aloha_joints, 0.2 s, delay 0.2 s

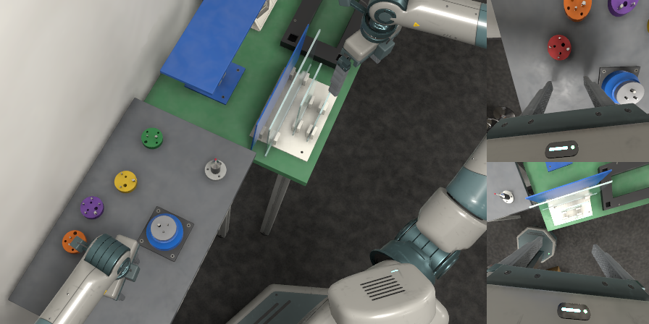R joints -11 128 27 109 -51 88 -149, 457 -415 301, 0 0 -100, 0 -100 0, 128. L joints 93 56 -91 128 -88 90 -77, 475 263 46, 0 0 -100, 51 -86 0, 80. Torso joints 654. Base. Camera 173 246 1373, 25 -28 -93, -65 -75 5
[1.628, 0.970, -1.588, 2.236, -1.533, 1.575, -1.340, 0.62, -0.194, 2.232, 0.463, 1.907, -0.893, 1.534, -2.595, 1.00, 0.654, 0.000, 0.000, 0.000]

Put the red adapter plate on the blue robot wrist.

[1.622, 0.989, -1.585, 2.135, -1.538, 1.580, -1.460, 0.62, -0.194, 2.232, 0.463, 1.907, -0.893, 1.534, -2.595, 1.00, 0.654, 0.000, 0.000, 0.000]
